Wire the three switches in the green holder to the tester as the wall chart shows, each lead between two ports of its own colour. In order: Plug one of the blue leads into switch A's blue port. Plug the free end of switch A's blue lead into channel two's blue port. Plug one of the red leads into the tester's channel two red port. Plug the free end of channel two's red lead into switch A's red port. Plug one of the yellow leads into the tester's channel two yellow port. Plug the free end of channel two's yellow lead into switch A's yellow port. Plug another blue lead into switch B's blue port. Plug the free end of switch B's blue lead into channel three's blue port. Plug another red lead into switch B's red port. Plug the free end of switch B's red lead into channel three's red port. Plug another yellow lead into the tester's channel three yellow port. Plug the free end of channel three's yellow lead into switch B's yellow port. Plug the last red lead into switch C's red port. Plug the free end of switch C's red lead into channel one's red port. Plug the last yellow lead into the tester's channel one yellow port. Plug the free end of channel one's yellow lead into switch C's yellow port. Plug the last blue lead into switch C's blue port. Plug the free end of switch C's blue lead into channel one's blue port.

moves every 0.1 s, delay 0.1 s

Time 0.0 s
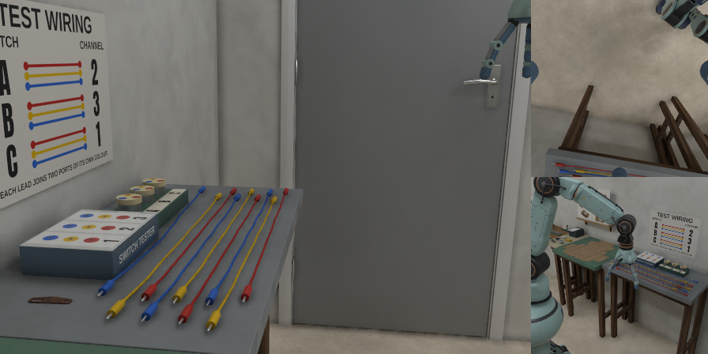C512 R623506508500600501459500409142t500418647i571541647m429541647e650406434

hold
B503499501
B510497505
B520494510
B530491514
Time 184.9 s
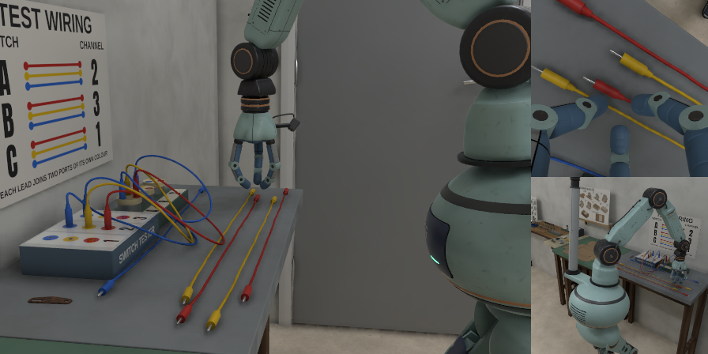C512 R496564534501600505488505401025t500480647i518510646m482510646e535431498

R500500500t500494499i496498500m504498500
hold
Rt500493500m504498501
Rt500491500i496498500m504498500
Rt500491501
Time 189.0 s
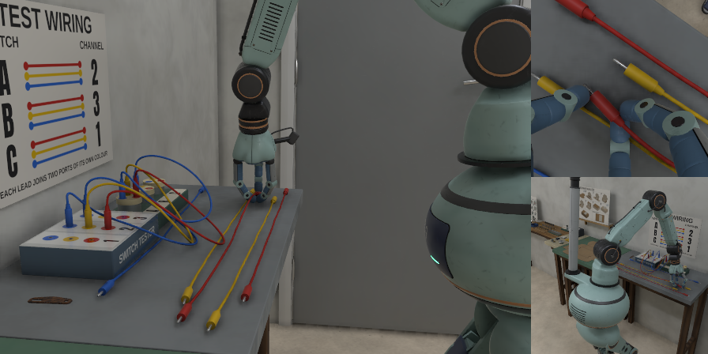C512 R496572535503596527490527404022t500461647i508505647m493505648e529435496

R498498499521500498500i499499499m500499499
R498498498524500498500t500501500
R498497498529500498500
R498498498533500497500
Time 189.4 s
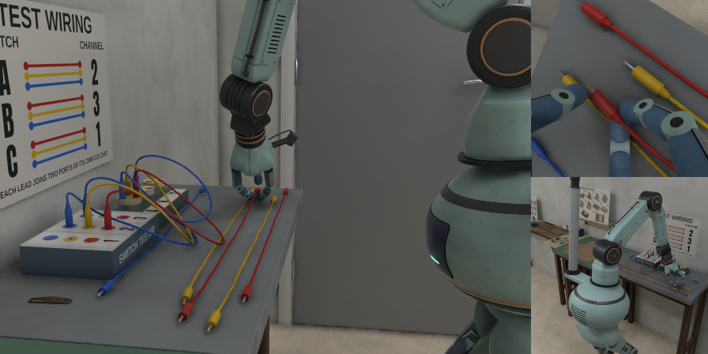C512 R496570535506582557492557418021t500460647i507504647m493504647e523438487

R499499498534500497500
R499500498525500498500
hold
R501500500503500500500
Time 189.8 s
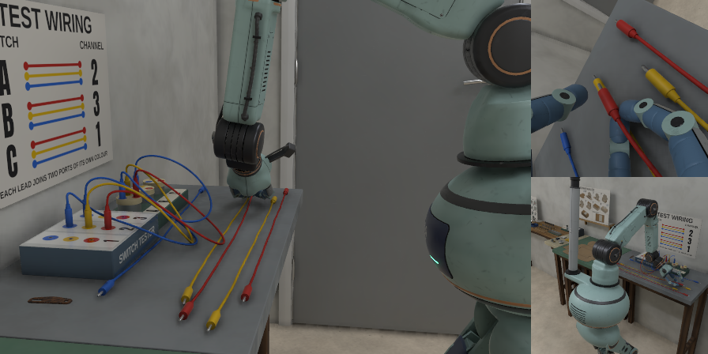C512 R495569535509554584495584447021t500461647i507504647m493504647e512450478

R501500501501500500500
hold
hold
hold
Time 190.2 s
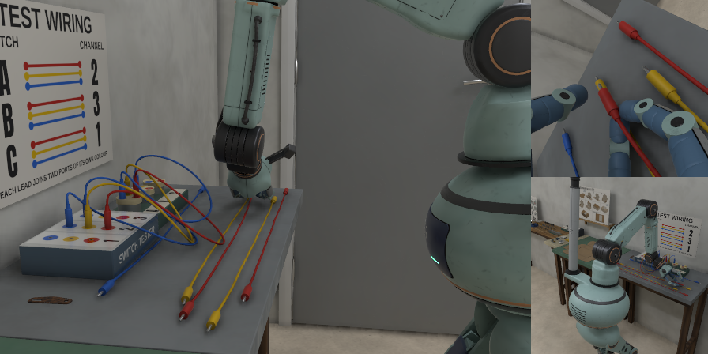C512 R496569535508553585495585448021t500461647i507504647m493504647e511452478

Rt500515501
Rt500510503
Rt500511502
Rt500515499
Rt500515498
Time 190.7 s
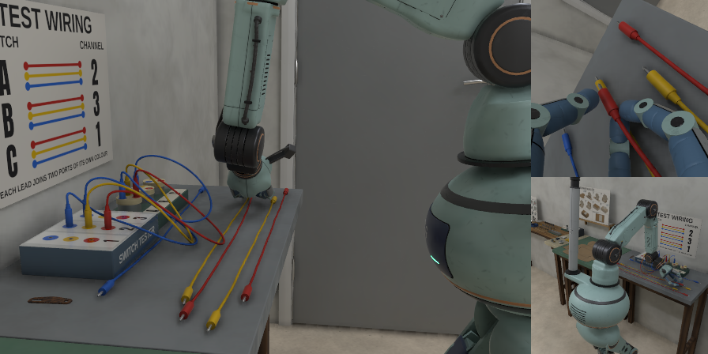C512 R496569535509552585495585448014t500471649i507504647m493504647e511452478

Rt500511498
Rt500508498
Rt500509497i499498500m501499499
Rt500510496i498497499m501498498
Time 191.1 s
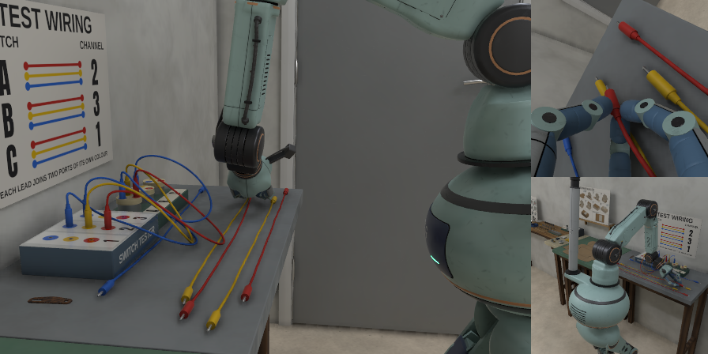C512 R496569535509552585495585448006t500485647i508505647m493505647e511452478

Ri497496498m501497498
Rt500504497i495495497m502496498
Rt500501498i494493496
hold
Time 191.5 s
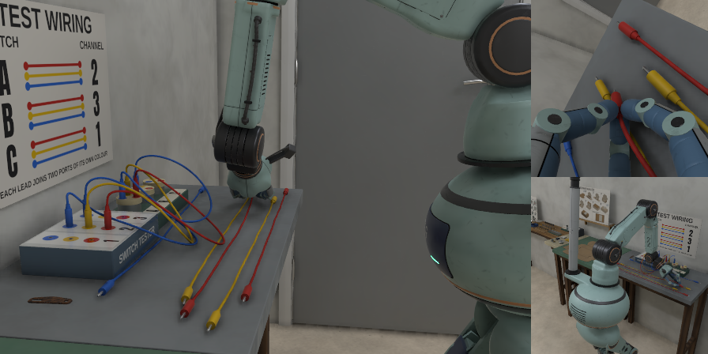C512 R496569535509552585495585448003t500490646i508505648m492504646e511452478

R500498500t500500501i496497498m503499499
R500489500497497499500t500506498i489495494m509496495
R500477501494494498500t500512495i483491489m515493491
R498463500490491496500t500514492i481489486m517491488
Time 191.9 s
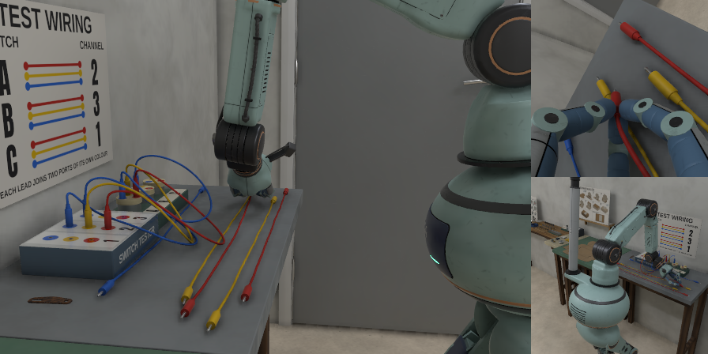C512 R496567535508554584496584446003t500488646i507504647m493503646e512449478

R496453498486488495500i482489487
R492445496482484494500t500513493m517491489
R488443493479482493500
R482449491479482493500
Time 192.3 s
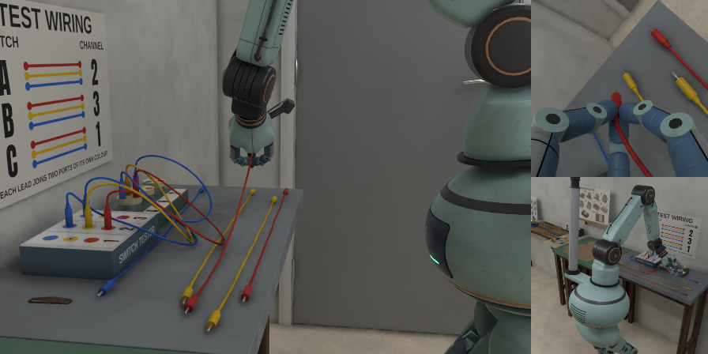C512 R493548534498569572513572432000t500489646i505505646m494503646e531427478

R476457491481483493500
R471464490482484493500
R463469485481483493500
R456475480480482494500
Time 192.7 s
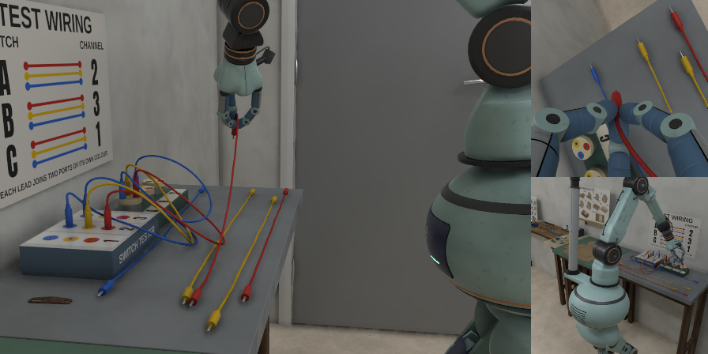C512 R484530529490587548538548421000t500489646i504505646m494503646e548414476

R447484475479482494500
R442495472480483494500
R442511471482485494500
R447526473485487495500
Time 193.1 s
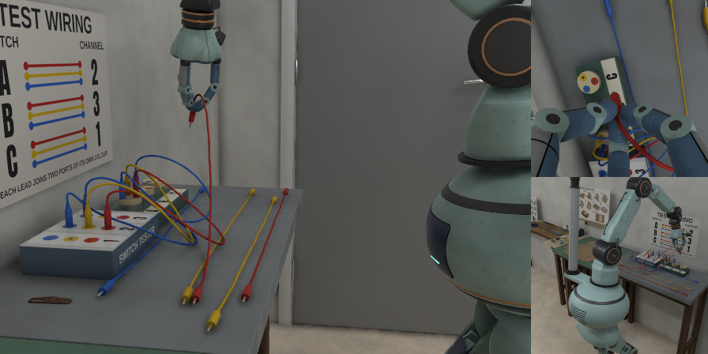C512 R463522519490598519562521424000t500489646i503506646m495502645e540420479

R463538481489491497500
R480543489493495498500
R493537495
R498527498
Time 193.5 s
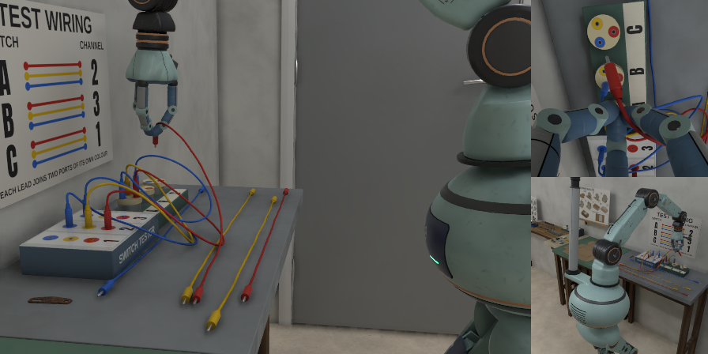C512 R446536510495600502573505431000t500491645i502505645m496499644e524435483

R500514500t500502501i500496501m502503502
hold
R500501500t500504501i498494501m503502502
Rt500507499i495494498m505500500
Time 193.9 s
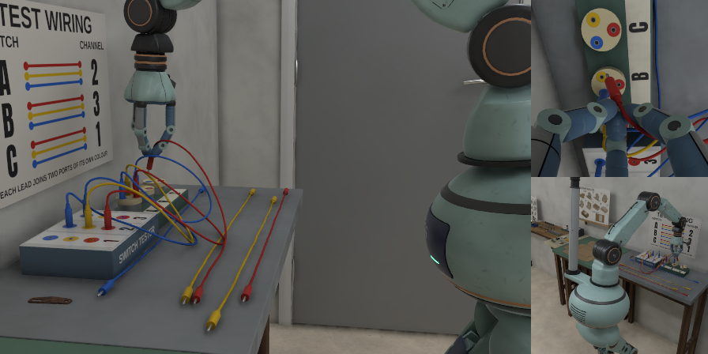C512 R446543510495600501573505431001t500489647i505506648m494500646e521439484

Rt500507499i494495498m506499499
Rt500509498
Rt500509498
R501502495t500509495i487492493m511494494
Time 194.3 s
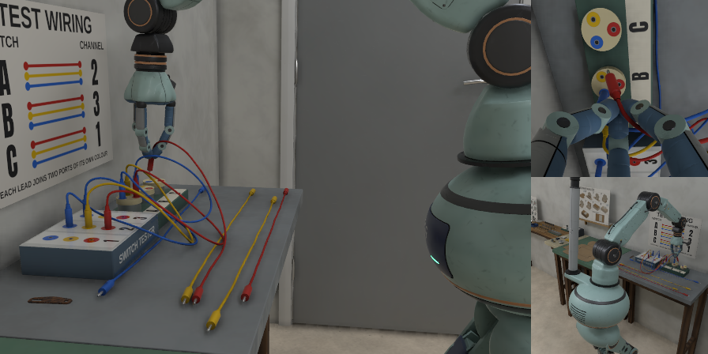C512 R446543510494600501573505431000t500491649i507504650m494502649e521439484

R504508481t500515491i480488487m519489488
R505511475t500519488i475485482m524486483
R503511484
R500509495
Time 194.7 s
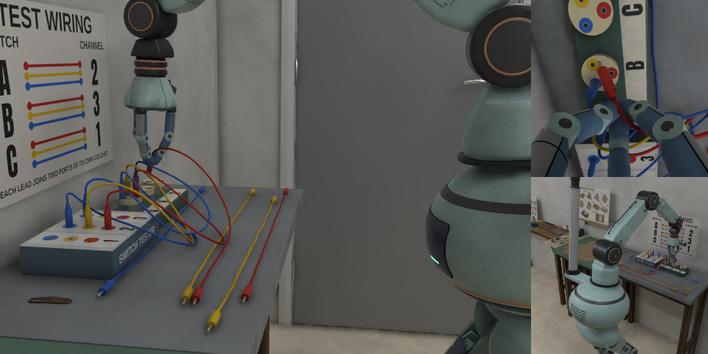C512 R447546503494600501573505432000t500493648i506503650m495502649e521438481

R499505500
hold
hold
hold
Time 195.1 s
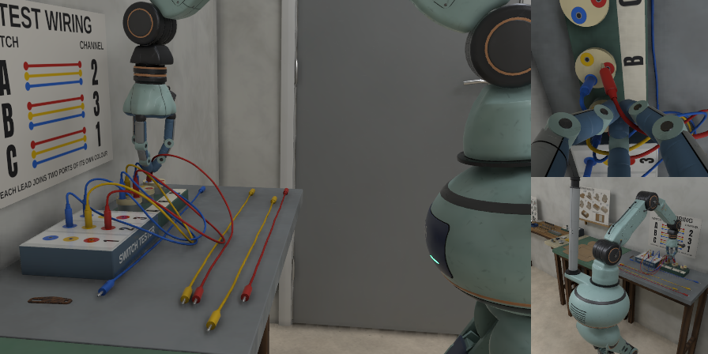C512 R447548502495600501573505431000t500493648i505503650m495502649e520439481

hold
hold
hold
R501501497
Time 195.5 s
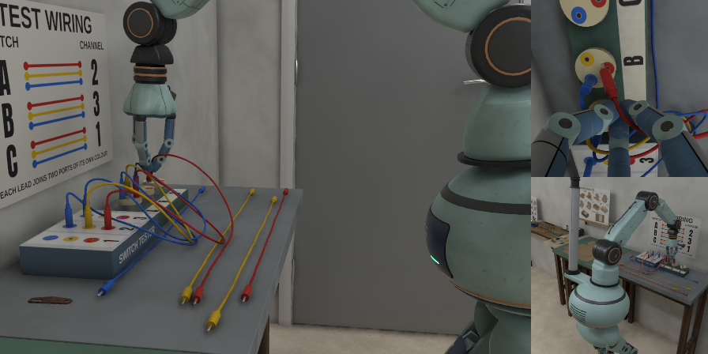C512 R447548502494600501573505431000t500493648i505503650m495502649e520439481

R502502494
R502502495
R501503497
R500504499
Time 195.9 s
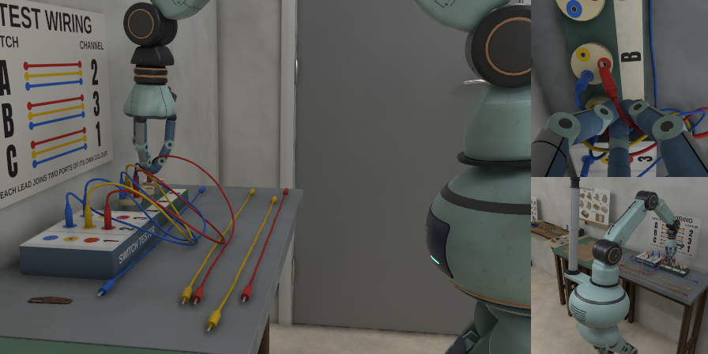C512 R447549501494600501573505431000t500493648i505503650m495502649e521438480

R499504500
R499503501
hold
R500501501
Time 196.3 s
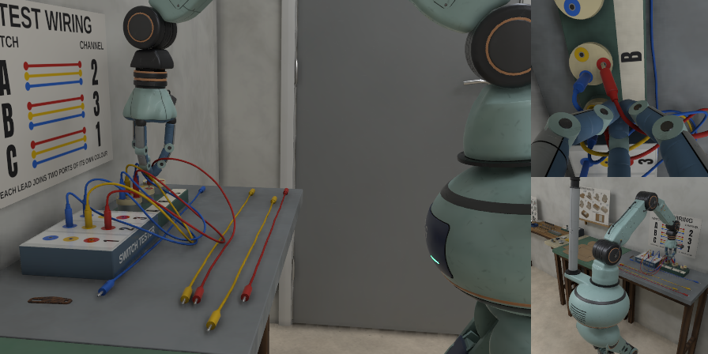C512 R447550501495600501573505431000t500493648i505503650m495502649e520439480

hold
hold
hold
hold
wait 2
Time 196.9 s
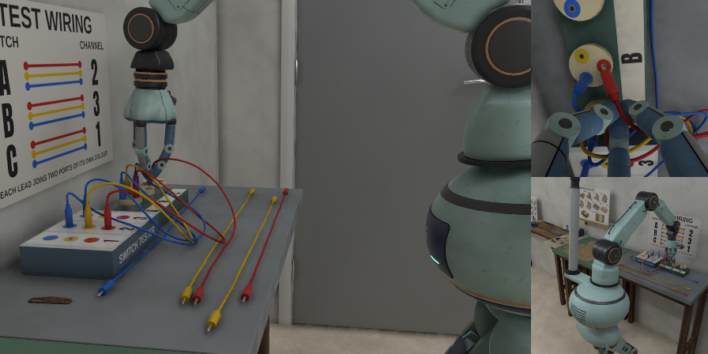C512 R447551501494600501573505431000t500493648i505503650m495502649e520439481

hold
R499501500
R499502501
R498502502
R498501504
R497501504
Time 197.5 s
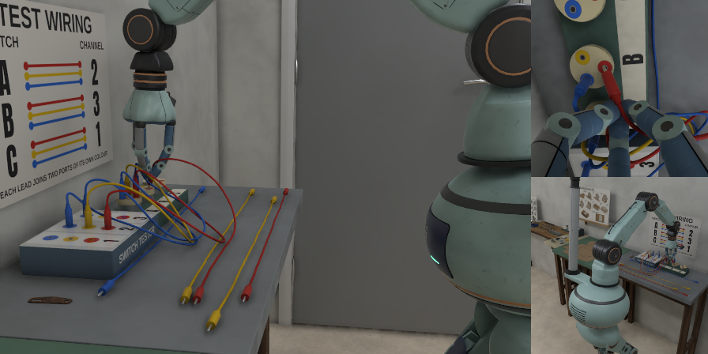C512 R447551501494600501573505431000t500493648i505503650m495502649e519440481

R497502504
R497501504t500516491i479488485m521488486
R497500504t500512494i484491490m516492491
R497500504t500511495i486492491m514493492
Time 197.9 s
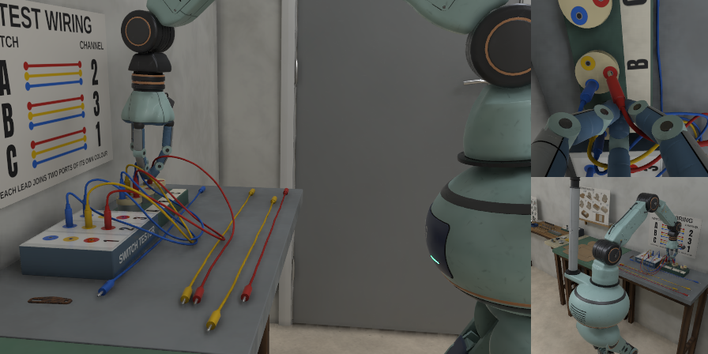C512 R446552503495600501573505432000t500493648i505503649m495502649e519441482

R497500505
R497501504
R498502503
R499501502
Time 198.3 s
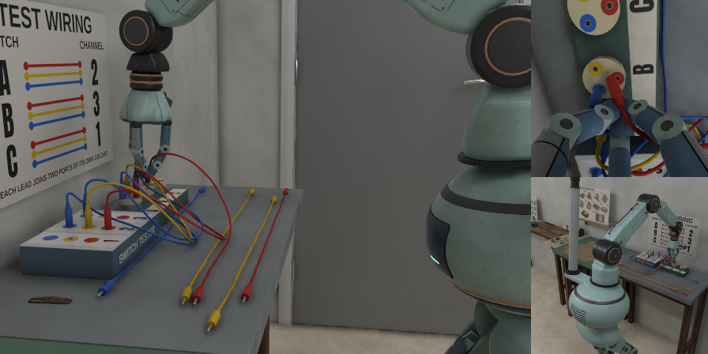C512 R444552505494600501573505431000t500493648i506502649m495503649e518442483

Ri485492491m514491491
Rt500511494i484492491m515491491
hold
Rt500512494i483491490m515491490
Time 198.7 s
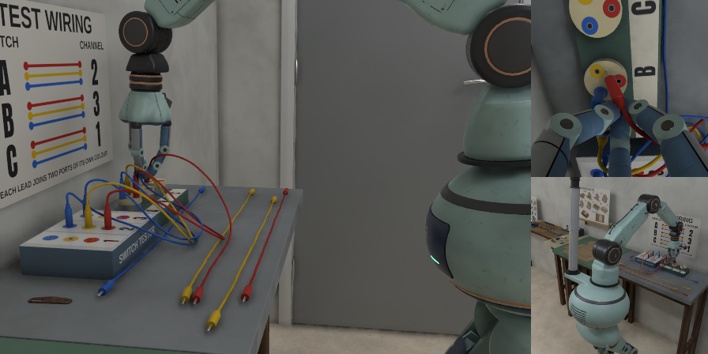C512 R444552505495600501573505431000t500493648i506503650m495504649e518443483

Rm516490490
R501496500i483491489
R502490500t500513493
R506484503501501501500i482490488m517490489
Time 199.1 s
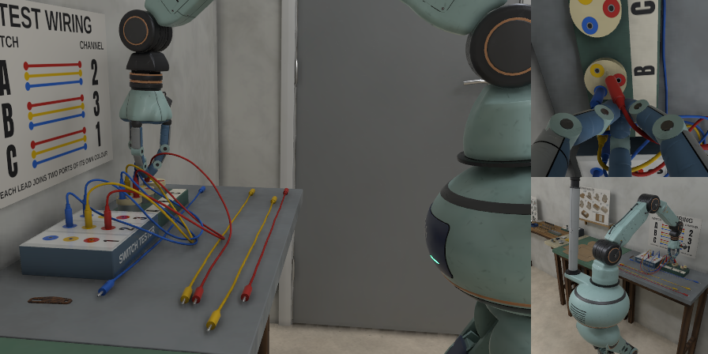C512 R444551505494600501573505431000t500493648i506503650m495504649e518442483

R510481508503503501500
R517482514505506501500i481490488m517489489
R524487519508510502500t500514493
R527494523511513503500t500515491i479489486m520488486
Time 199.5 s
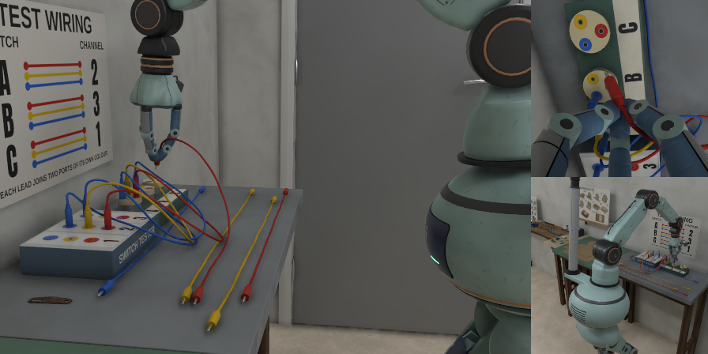C512 R450543510493599507568510427000t500493648i506503650m495503649e523436482

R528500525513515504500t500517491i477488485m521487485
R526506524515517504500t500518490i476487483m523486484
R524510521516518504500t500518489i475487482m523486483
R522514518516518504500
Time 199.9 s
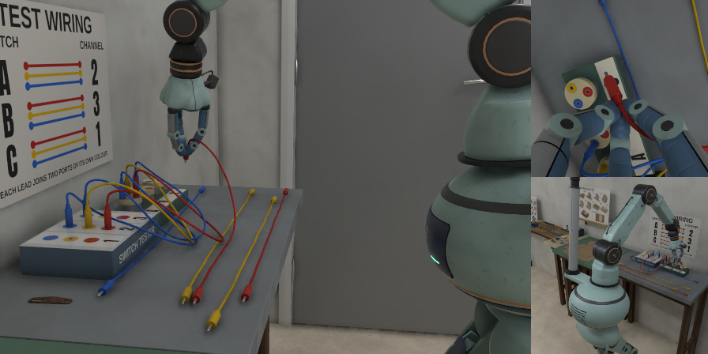C512 R462544521491595529548529417000t500494648i506503650m495503649e530428481

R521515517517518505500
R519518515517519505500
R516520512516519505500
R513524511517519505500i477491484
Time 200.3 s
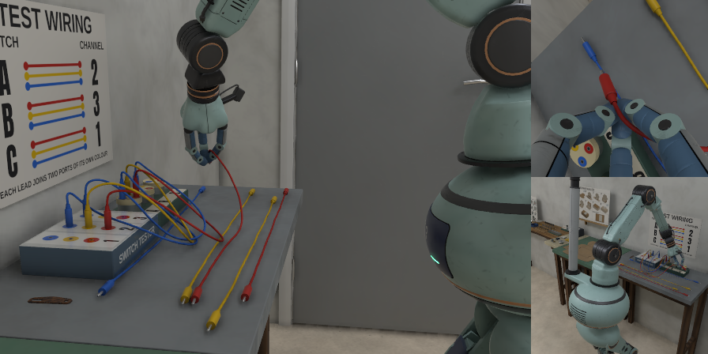C512 R470550528495587549525549417000t500495647i505499648m496505649e528430480

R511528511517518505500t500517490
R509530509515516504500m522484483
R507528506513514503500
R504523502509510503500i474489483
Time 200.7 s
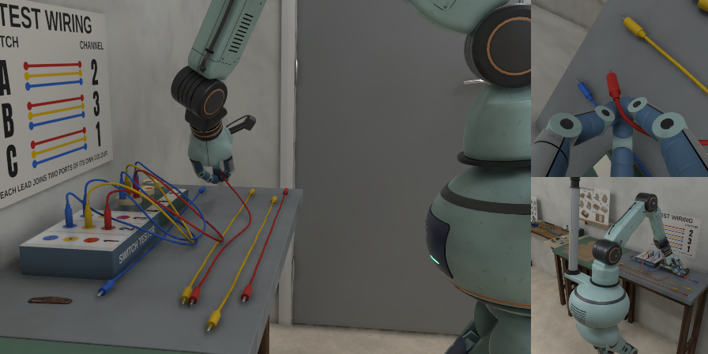C512 R476562533506572569498570428000t500495647i508500649m497505649e518441479

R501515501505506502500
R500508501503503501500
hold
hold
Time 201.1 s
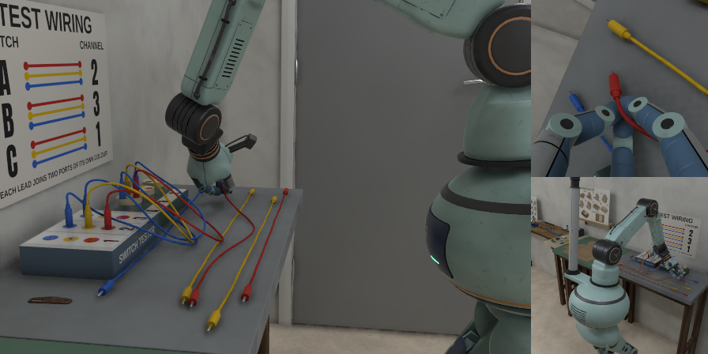C512 R477568534510566574490575434000t500495647i508501649m497505649e512450478

hold
hold
Rt500498499i495501498m499497499
Rt500495499i502505500m495499500
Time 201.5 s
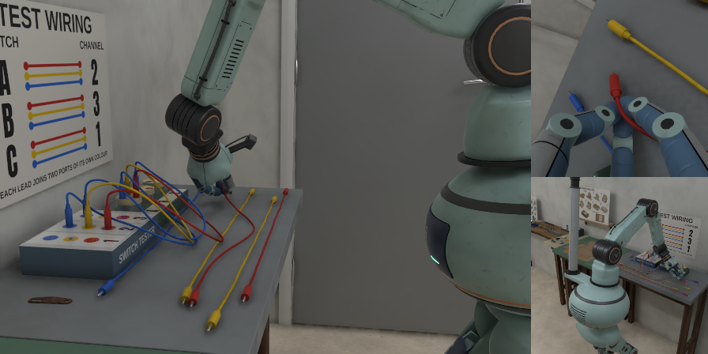C512 R477567534510566574490575434000t500495647i508501650m497505649e512450478

Rt500495499m495500500
Rt500495499i502505500m495501500
Rt500495499i500501499m498501499
Rt500495499m500500499
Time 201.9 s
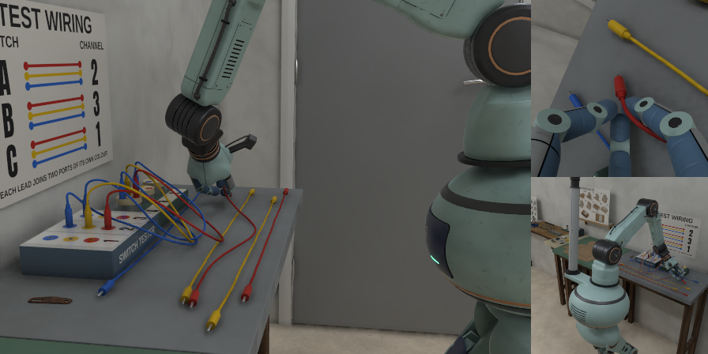C512 R477567534510566574490575434006t500488646i510506649m492505649e512450478

Rt500495499i498499498m501499498
Rt500494499i498499498
Rt500493500m501499499
Rt500492501
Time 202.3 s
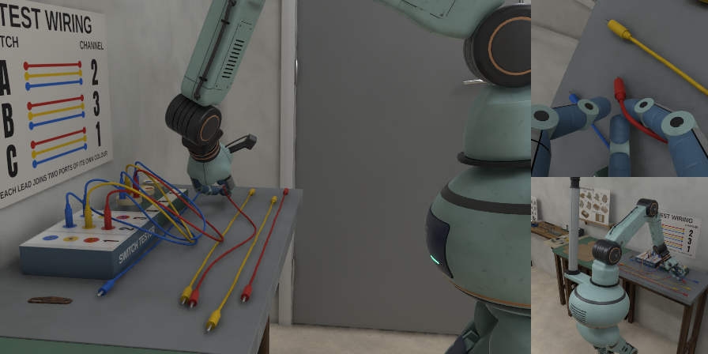C512 R477567534510566574490575434008t500482645i508505647m493504647e512450478

Rt500490501
Rt500490501
R500500500498500500500
R500499502489500501500
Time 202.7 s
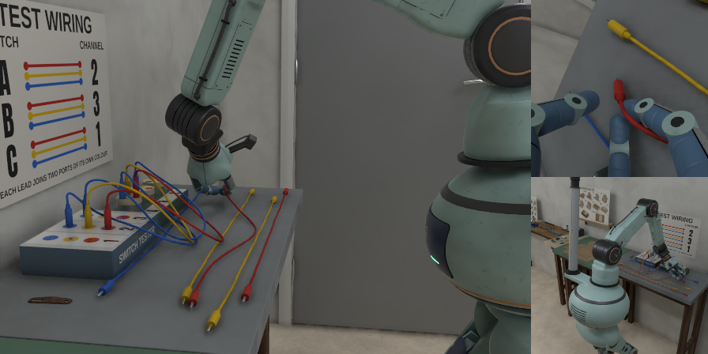C512 R477568534510567574490575434015t500470646i508504647m493504647e512450478

R500497503480500502500
R500496505476500503500
R500497505475500504500
R499498505475500504500
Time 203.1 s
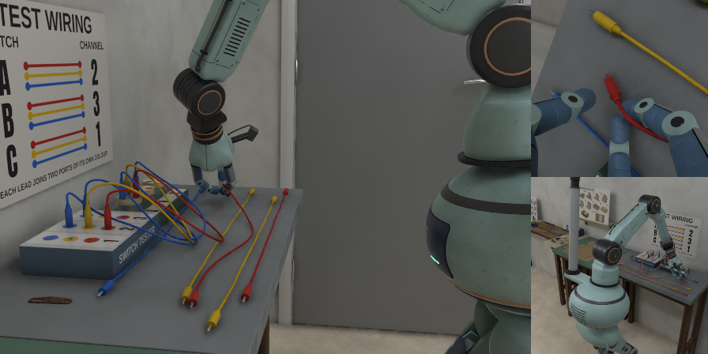C512 R477567535508585552488553416017t500468646i508504647m493504647e517444484

R499498504475500504500
R499497505475500504500
R499498505476500503500
R499499502484500502500
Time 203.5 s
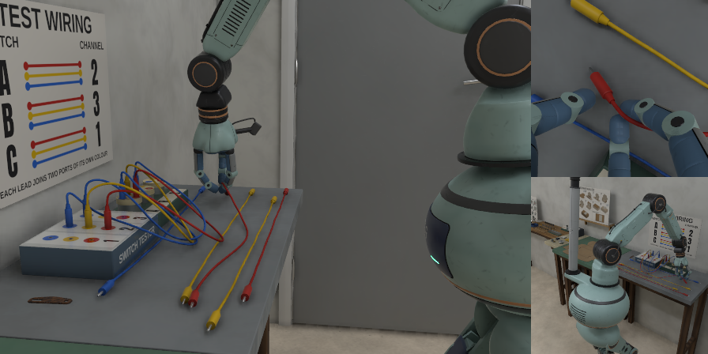C512 R476567536503598519486519403017t500468646i508504647m493504647e524440494

hold
hold
hold
hold
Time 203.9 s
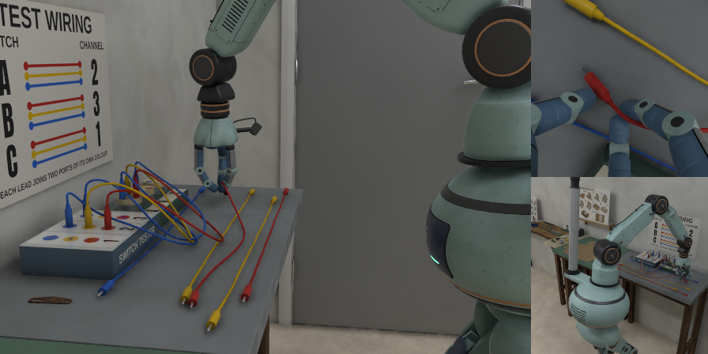C512 R476567536501600509486509401017t500468646i508504647m493504647e525441498

R499497505t500502500i518510500m482511500
R497494510t500490500i528516500m471517500
R497493512t500479500i534520500m465520500
R497494512i526515499m474515499
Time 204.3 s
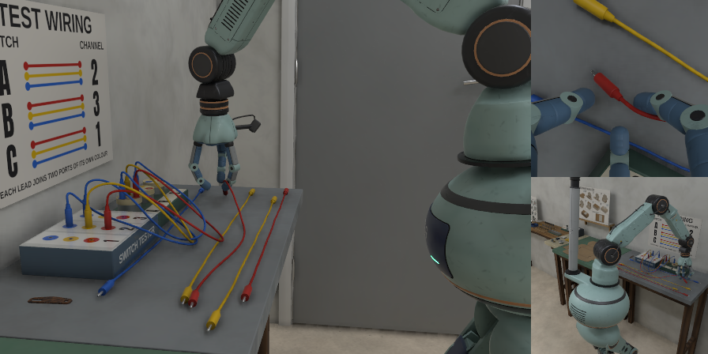C512 R475565538501600509486509401047t500464647i525514647m475515647e525441498

R498494507
R498493502
R501490497m498501500
R505488493
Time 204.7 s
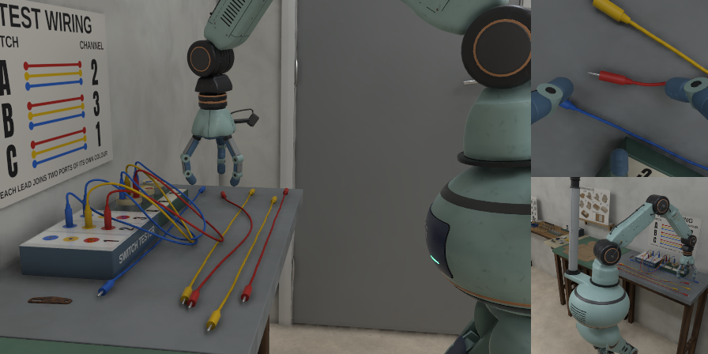C512 R474562541501600509486509401087t500448646i545526647m455526646e526441499

R507488491
R508490491
R505494495
hold
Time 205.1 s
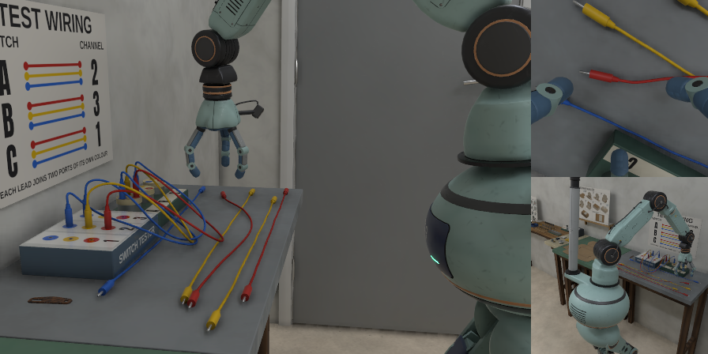C512 R477557537501600509486509401089t500448646i546526646m455526647e529436497

hold
hold
R501495502499495500500
R501491504499489500500
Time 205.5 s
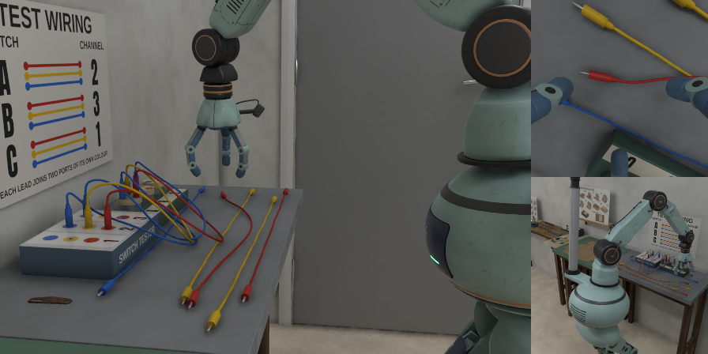C512 R477557537501600509486509401089t500448646i546526646m455526647e529435496

R502498508498484500500
R503510510497482500500
R502515509497484500500
R501515505498489500500
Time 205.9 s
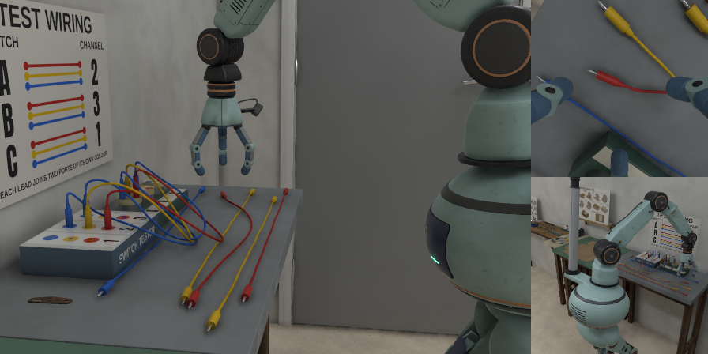C512 R478558541500600506510506401089t500448646i546526646m455526647e530436499

R501509501500495501500
R501503500
R501500500500500500500
hold
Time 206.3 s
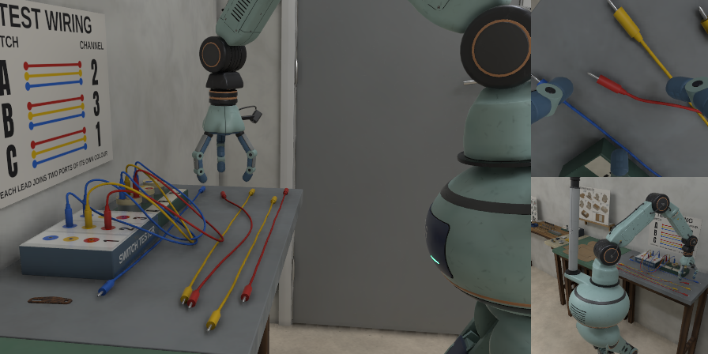C512 R478561541498600505517505402089t500448646i546526646m455526647e529438501

hold
Rt500511500i492496500m508496500
Rt500512500i495497501m505497501
Rt500511500i497498502m504498502
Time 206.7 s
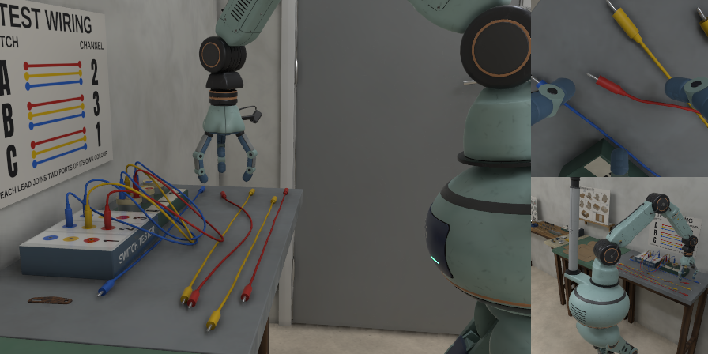C512 R479561541499600505517505402081t500453647i543525646m458524647e529438501

Ri497498502m503498502
Ri496498502m504498502
hold
Ri495497501m505497501
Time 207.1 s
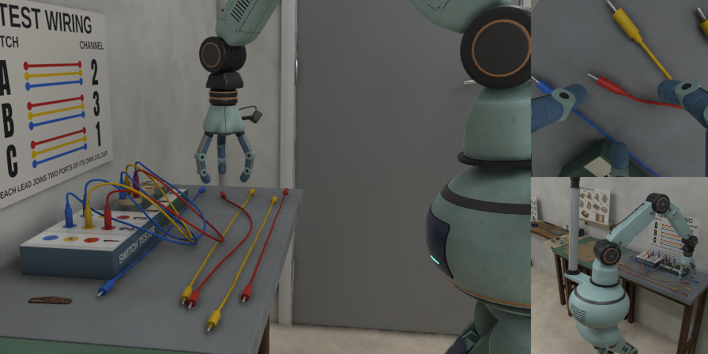C512 R479561541499600505517505402070t500460647i539522649m462522649e529438501

Ri495497501m505497501
Ri494497500m506496500
Ri494497500m506496500
Ri494496500m507496500
